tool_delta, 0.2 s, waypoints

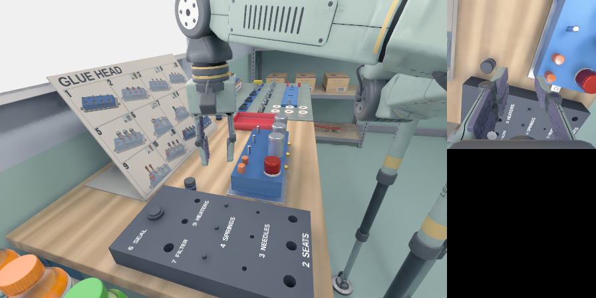R -25 218 380, 1 100 0, 100 -1 -5, 39. Base. Camera 277, -3 48 88, 100 6 0

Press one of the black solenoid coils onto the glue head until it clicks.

R502455513500500501500 B500500500
